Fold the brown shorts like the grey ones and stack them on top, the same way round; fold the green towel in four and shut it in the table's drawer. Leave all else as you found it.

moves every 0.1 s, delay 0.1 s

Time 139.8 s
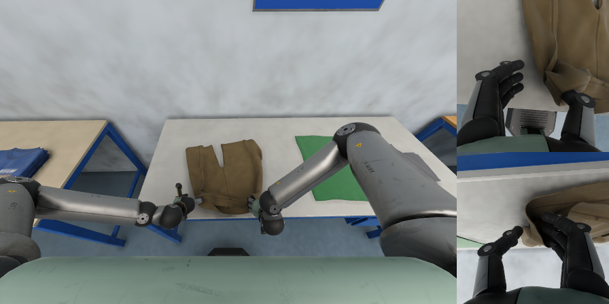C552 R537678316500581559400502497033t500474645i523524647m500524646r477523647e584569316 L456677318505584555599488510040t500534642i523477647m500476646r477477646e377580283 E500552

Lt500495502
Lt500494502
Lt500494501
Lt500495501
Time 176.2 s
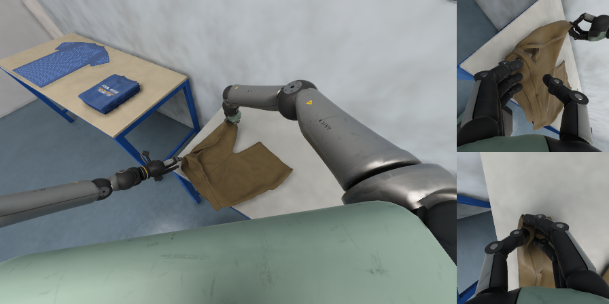C558 R508664414507587550577527443006t500487644i523494643m500510647r477500645e547562330 L436664342557556560570428501034t500526645i523475647m500475646r477475647e363567257 E492558

L499496505495505512500
L499496505494505513500e503486518
L499496506493505513500
L499497507493505513500
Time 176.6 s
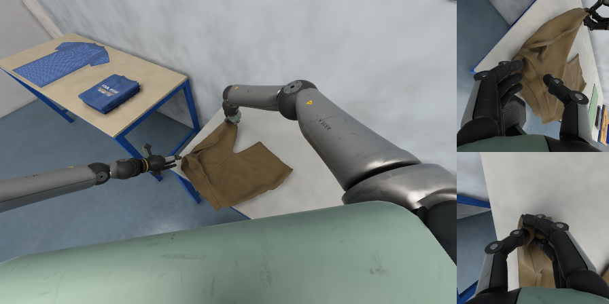C558 R508664414507587550577527443006t500487644i523494643m500510647r477500645e547562330 L435663344550571550582442501034t500527645i523475647m500475646r477475647e364561263 E492558

L499498506493505514500
L499498506493506515500
L500498507493506514500
L501499507492507513500
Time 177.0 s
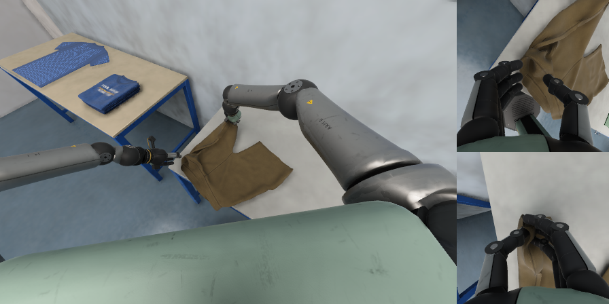C558 R508664414507587550577527443006t500487644i523494643m500510647r477500645e547562330 L434663347537584539592460499034t500527645i523475647m500475646r477475647e368557273 E492558

L500501506491507512500
L500503507491507512500
L501506507491507511500
L502507507491506510500
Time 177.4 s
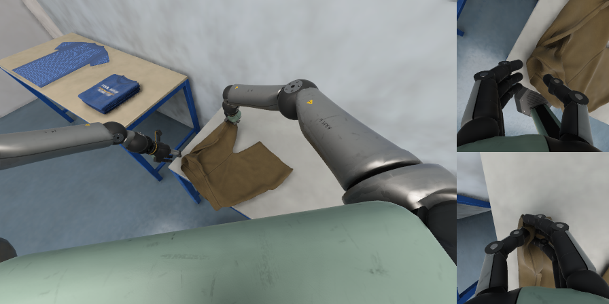C558 R508664414507587550577527443006t500487644i523494643m500510647r477500645e547562330 L433664350525594524597477493034t500527645i523475647m500475646r477475647e377553286 E492558

L502508506491506510500
L502509506492506510500
L502509505493505509500
L503508505494505508500
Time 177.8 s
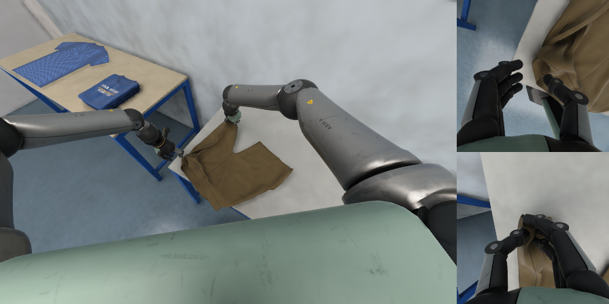C558 R508664414507587550577527443006t500487644i523494643m500510647r477500645e547562330 L433669353512599510598489486034t500527645i523475647m500475646r477475647e389553298 E492558

L502508504494505507500
L501508503495504507500
L502506503496503506500
L502503502
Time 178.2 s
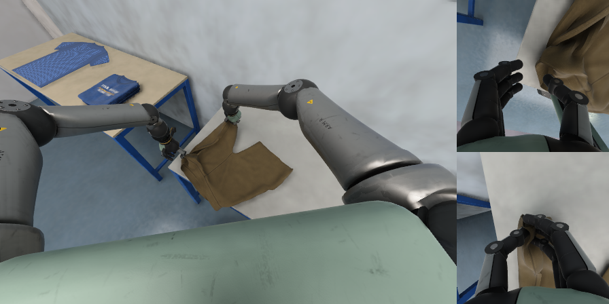C558 R508664414507587550577527443006t500487644i523494643m500510647r477500645e547562330 L433672354502600501598498480034t500527645i523475647m500475646r477475647e399555305 E492558

L501500499499501501500
hold
L500499499
hold
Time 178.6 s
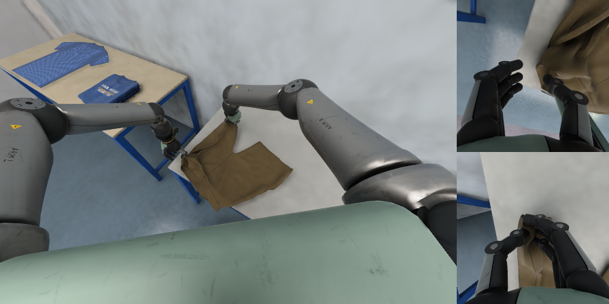C558 R508664414507587550577527443006t500487644i523494643m500510647r477500645e547561330 L433673355500600499598500479034t500527645i523475647m500475646r477475647e400555305 E492558

L501501499
L501502499
L501503499
L500504499
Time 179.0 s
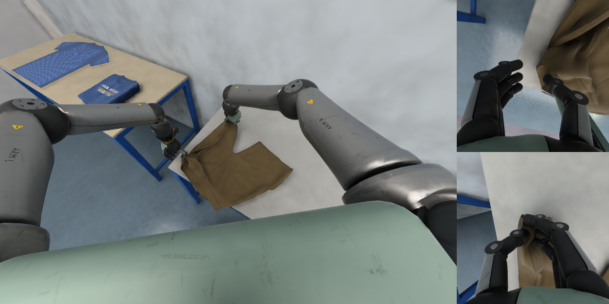C558 R508664414507587550577527443006t500487644i523494643m500510647r477500645e547562330 L433674355500600499598500479034t500527645i523475647m500475646r477475647e401556305 E492558

L500504499
L500503499
L501503499
L501503499
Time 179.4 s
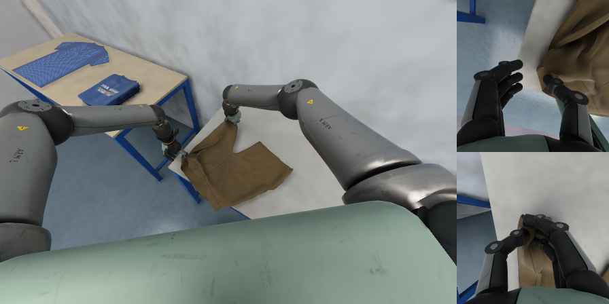C558 R508664414507587550577527443006t500487644i523494643m500510647r477500645e547562330 L433676355500600499598500479034t500527645i523475647m500475646r477475647e401557305 E492558

L500503499
L500503499
L501503499
L501503499
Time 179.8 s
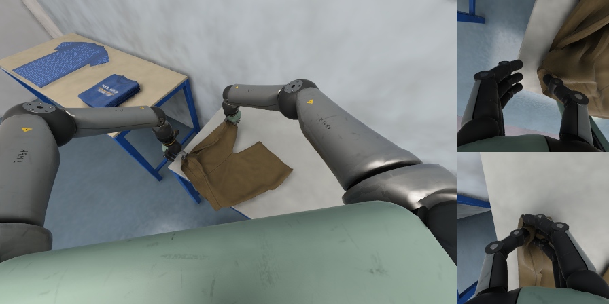C558 R508664414507587550577527443006t500487644i523494643m500510647r477500645e547562330 L433678355500600499598500479034t500527645i523475647m500475646r477475647e402558306 E492558

L500503498
L500503498
L500504499
L501504499
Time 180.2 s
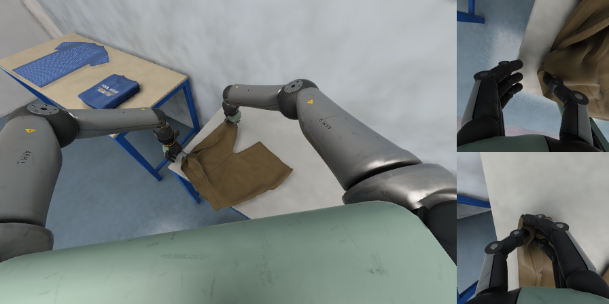C558 R508664414507587550577527443006t500487644i523494643m500510647r477500645e547562330 L433680355500600499598500479034t500527645i523475647m500475646r477475647e403560306 E492558

L501503499
L500503499
L500503499
L501503499
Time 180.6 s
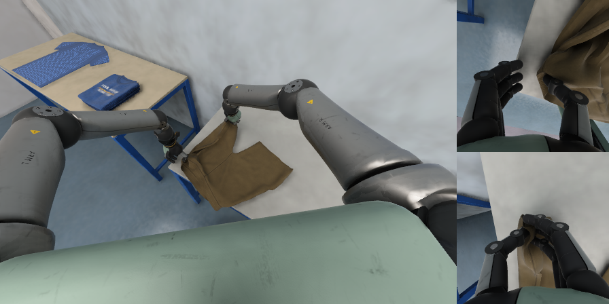C558 R508664414507587550577527443006t500487644i523494643m500510647r477500645e547562330 L433682355500600499598500479034t500527645i523475647m500475646r477475647e403561306 E492558

L501503499
L500504499
L500504498
L500503498
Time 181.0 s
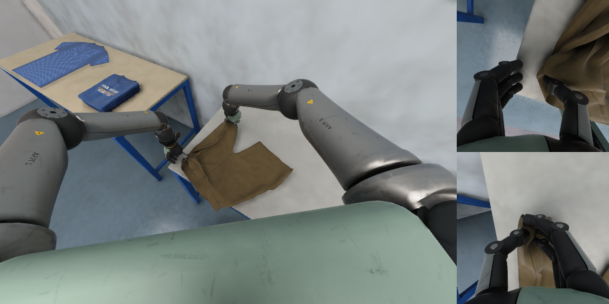C558 R508664414507587550577527443006t500487644i523494643m500510647r477500645e547562330 L433684355500600499598499478034t500527645i523475647m500475646r477475647e404562306 E492558

L500499499
hold
hold
hold
Lt500501501
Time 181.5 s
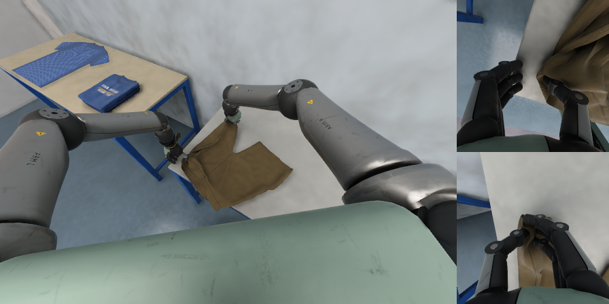C558 R508664414507587550577527443006t500487644i523494643m500510647r477500645e547562330 L433684355501600499598499479034t500527645i523475647m500475646r477475647e404562306 E492558

hold
Li500501500
Lt500496500i500505500m500504500r500504500
Lt500495500i500506500m500505500r500505500
Lt500494500i500506500
Lt500495500i500506500m500505500r500505500
Lt500495500i500506500m500505500r500505500
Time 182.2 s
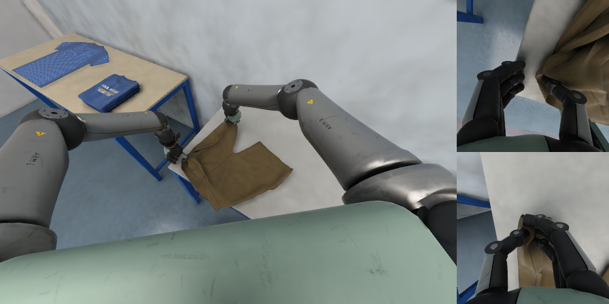C558 R508664414507587550577527443006t500487644i523494643m500510647r477500645e547562330 L433684355501600499598499479027t500523645i523480647m500479646r477479646e404562306 E492558

Lt500494500i500506500m500505500r500505500
Li500506500m500505500r500505500
Lt500494500i500506500m500505500r500505500
Lt500494500i500506500m500505500r500505500
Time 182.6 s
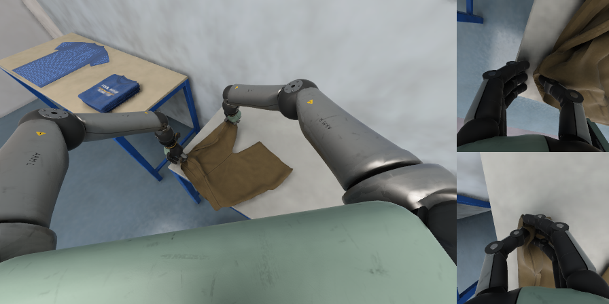C558 R508664414507587550577527443006t500487644i523494643m500510647r477500645e547562330 L433684355501600499598499479016t500518645i523486647m500484646r477484647e404562306 E492558

Lt500494500i500506500m500505500r500505500
Lt500494500i500506500m500505500r500505500
Lt500494499i500506499m500505500r500505500
Lt500494499i500506499m500505500r500505500
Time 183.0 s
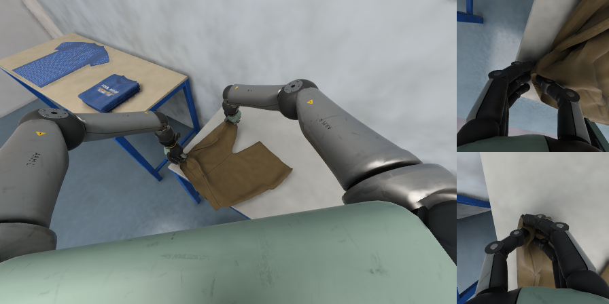C558 R508664414507587550577527443006t500487644i523494643m500510647r477500645e547562330 L433684355501600499598499479005t500513645i523494647m500490647r477490647e404562306 E492558

Lt500494500i500505500m500505500r500505500
Lt500495500i500504500m500506500r500505500
Lt500499500m500506500r500505500
Lt500497498m500503499r500502499
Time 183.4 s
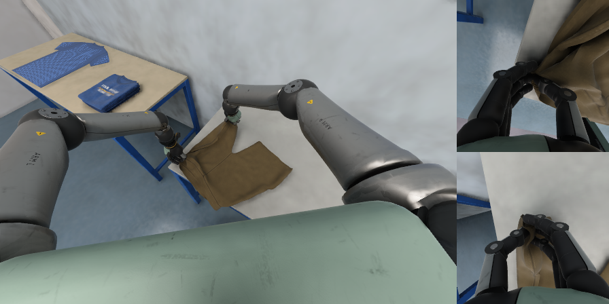C558 R508664414507587550577527443006t500487644i523494643m500510647r477500645e547562330 L433684355501600499598499479000t500509646i523499647m500494648r477495647e404562306 E492558

Lt500484492i500508496m500509495r500507496
L500501498t500474485i500513493m500514492r500512493
Lt500470481i500515491m500517491r500514492
Lt500475484i500510494r500510495
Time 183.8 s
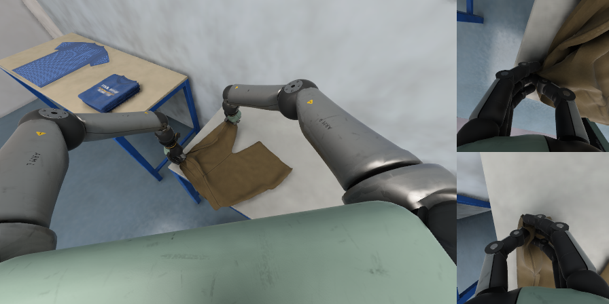C558 R508664414507587550577527443006t500487644i523494643m500510647r477500645e547562330 L433684355500600499598499479000t500503643i523507643m500493647r477504643e404562306 E492558

L500500499
Li500502500
hold
Lt500481487
Li500500499
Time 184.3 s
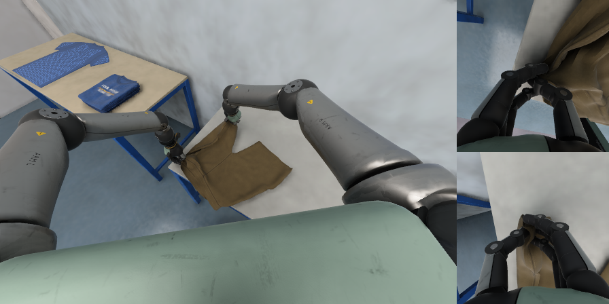C558 R508664414507587550577527443006t500487644i523494643m500510647r477500645e547562330 L433684355500600500598500479000t500499642i523514639m500490648r477511639e404562306 E492558

hold
Lt500480486
Lm500524489r500501500
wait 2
L500499499501499499500
L500497499502497498500
L500496498502496497500
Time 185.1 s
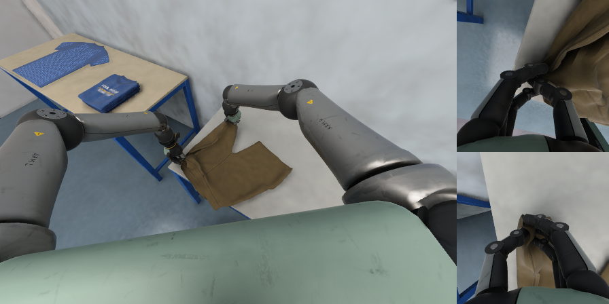C558 R508664414507587550577527443006t500487644i523494643m500510647r477500645e547562330 L432683355502600501598499481000t500498641i523514639m500489649r477511639e402562305 E492558

L501494498502496497500
L500493498503496497500
L500494498503495496500
L500494497503494495500m500526488r500501500
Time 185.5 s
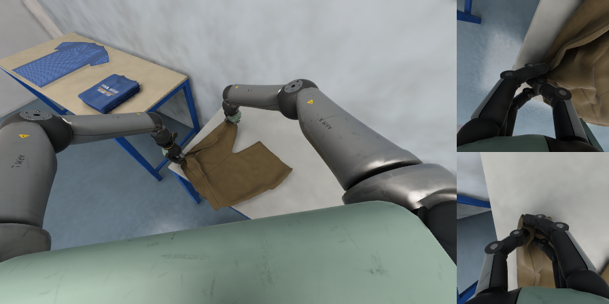C558 R508664414507587550577527443006t500487644i523494643m500510647r477500645e547561330 L433681355506600505599494487000t500497640i523514639m500488649r477511639e397561302 E492558

L501493498503495495500t500481487m500527488r500502500
L500493498504495496500
L500493498504494495500t500481487m500528488
L500493497504493494500t500481487
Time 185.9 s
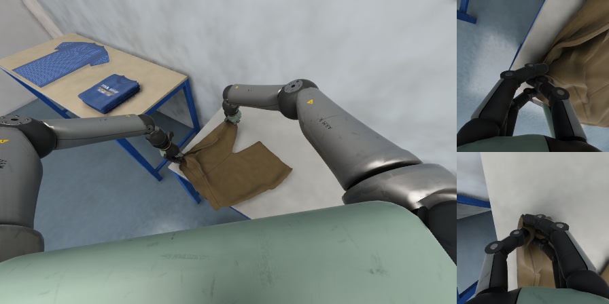C558 R508664414507587550577527443006t500487644i523494643m500510647r477500645e547562330 L433679354513599511599487495000t500496641i523514639m500487650r477513639e390561297 E492558

L500493497504493495500
L500494496504493494500t500481486
L500494497504493493500
L500494497503494493500t500510503i500482508m500509496r500483507
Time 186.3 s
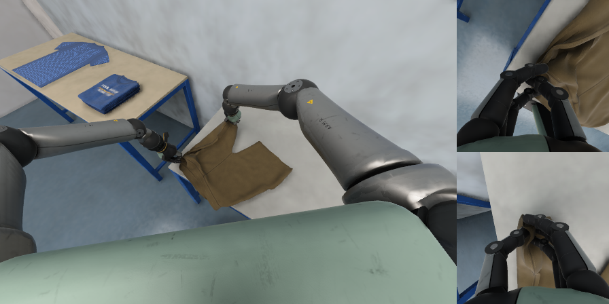C558 R508664414507587550577527443006t500487644i523494643m500510647r477500645e547562330 L433677353520596518598479504000t500495642i523514639m500487650r477513639e384561293 E492558

L500494497503494492500
L500495497503494491500t500509503
L500495497503495491500t500477484i500508494m500524488r500508494
L500494497503495492500t500507503i500498501m500506498r500497501
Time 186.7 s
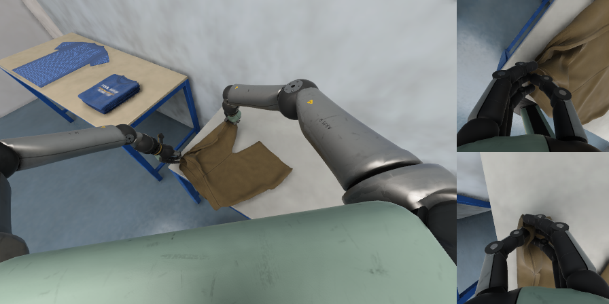C558 R508664414507587550577527443006t500487644i523494643m500510647r477500645e547562330 L433674353531592525593466512000t500502644i523499645m500490649r477500645e377562284 E492558

L500494496503494491500t500539506
L501495496503494491500t500537502i500492504
L500496496502494491500t500524499i500498501m500507497r500499501
L500495497502494492500t500479485i500514492m500518491r500514493
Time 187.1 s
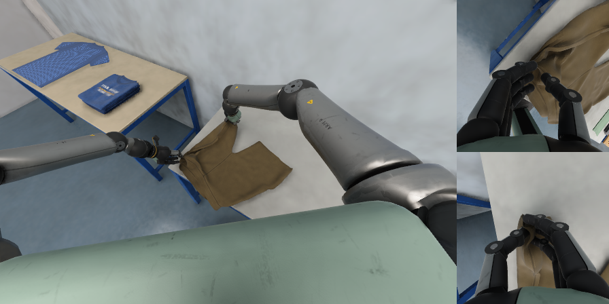C558 R508664414507587550577527443006t500487644i523494643m500510647r477500645e547562330 L433672352540586531586453519017t500530647i523497646m500495647r477497646e372564277 E492558

L500496496503494492500r500515492
L500497496503494492500t500506500i500496501m500497501r500496501
L500496496503494492500t500506504r500489505
L501496497503495492500t500503504i500488506
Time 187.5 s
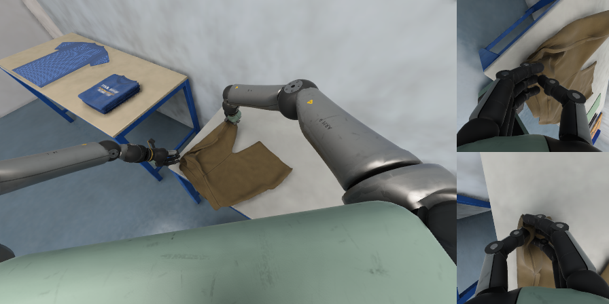C558 R508664414507587550577527443006t500487644i523494643m500510647r477500645e547562330 L432671351547580538578442525005t500522643i523501644m500500645r477501644e368566271 E492558

L501498496502495493500t500499502
L500498497502495493500t500496501
L500497496503496493500t500495500
L500497497503496494500t500495500
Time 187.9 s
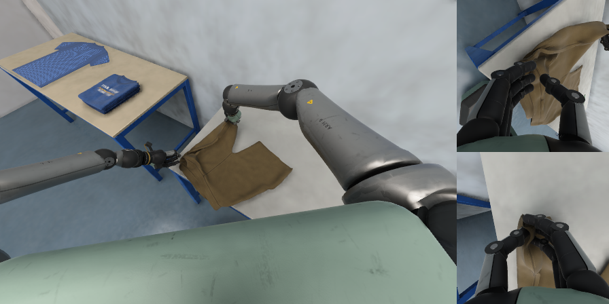C558 R508664414507587550577527443006t500487644i523494643m500510647r477500645e547562330 L432670349552573544569433528005t500520645i523496646m500497646r477496646e366568265 E492558

L500498497502496495500t500494499
L501499497502496495500t500495500
L501499497502496495500t500495500
L501499497501497495500t500495500
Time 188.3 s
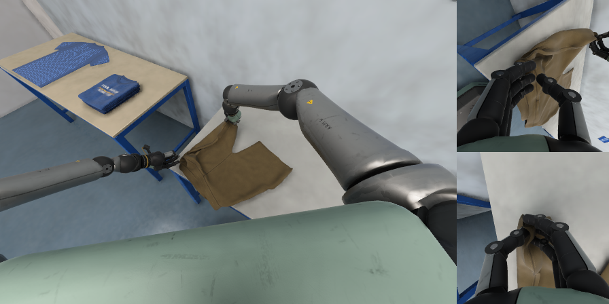C558 R508664414507587550577527443006t500487644i523494643m500510647r477500645e547562330 L432670349554568549563428530000t500515645i523496647m500497646r477496646e366569263 E492558

L501498497501497496500t500495500
L500498498501498497500t500495500
Lt500495500
Lt500497499i500501500r500501500
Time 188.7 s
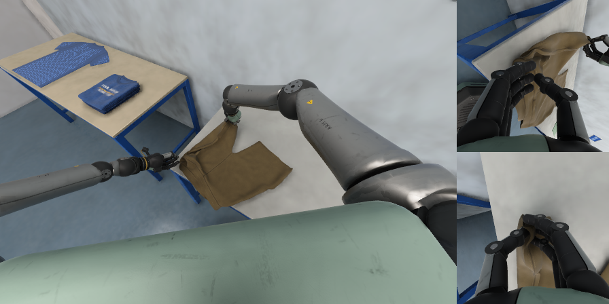C558 R508664414507587550577527443006t500487644i523494643m500510647r477500645e547562330 L432669348556564552558424531000t500510645i523496647m500495647r477496646e365570261 E492558

Lt500486493i500507497m500508497r500507497
L502499499t500477486i500512494m500514493r500513494
Rt500520489i500498498m500487494r500494496 Lt500473482i500514492m500517491r500514492
Rt500504497i500515502m500502498r500510501 Lt500476484i500510495m500518491r500510495
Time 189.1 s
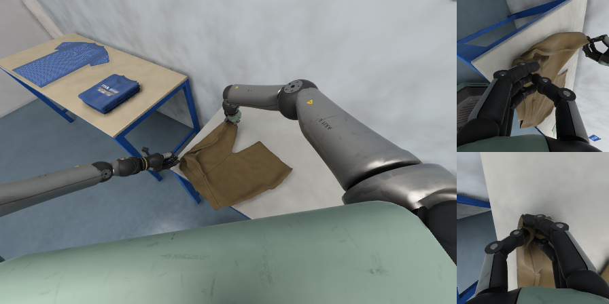C558 R508664414507587550577527443006t500487644i523494643m500510647r477500645e547562330 L432669348556564552558424531000t500503642i523506642m500492647r477506641e365570260 E492558

Rt500487500i500531503m500515499r500520501 Lt500479486i500505498r500504498
Rt500481502i500527503m500518500r500525502 Li500501500
Rt500478503i500523502m500517500r500522501
Rt500488502i500514501m500509500
